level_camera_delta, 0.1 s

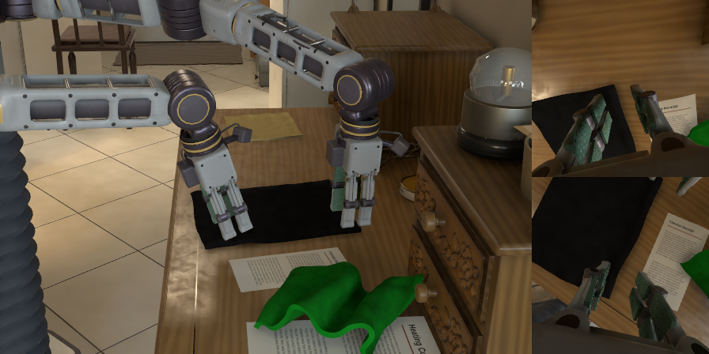R -58 564 1105, 25 95 18, 37 8 -93, 44. L 149 571 1151, -3 100 9, 24 10 -97, 44. Camera 627, 0 41 91, 100 0 0

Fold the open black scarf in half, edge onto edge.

R495481502501510492500 L498482506497500500500
